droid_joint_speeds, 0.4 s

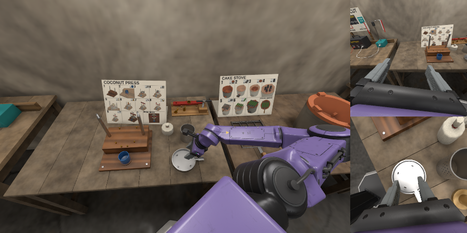R joints 110 107 36 134 46 55 -19, 350 -324 113, 33 23 -91, 63 -78 3, 48. L joints 143 4 -72 137 -137 133 138, 345 428 397, 85 -43 -32, -51 -81 -29, 94. Torso joints 780. Base. Head -38 47. Camera 112 -50 775, 53 -42 -74, -62 -79 0

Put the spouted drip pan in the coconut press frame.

[-0.23, 0.29, 0.25, -0.35, 0.62, 0.16, -1.46, 0.49, 0.00, 0.00, 0.00, 0.00, 0.00, 0.00, 0.00, 0.00, 0.002, 0.000, 0.000, 0.000, 0.00, 0.00]
